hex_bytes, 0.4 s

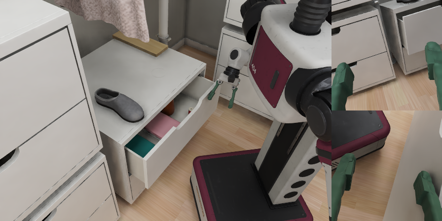R 257 849 881, -32 81 -50, -86 -2 51, 83. L 130 788 216, -66 7 75, 75 -3 66, 100. Camera 1020, 1 72 69, 100 -1 0

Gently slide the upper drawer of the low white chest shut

7DAA067EE5FB80FADD28F800800800800800800000
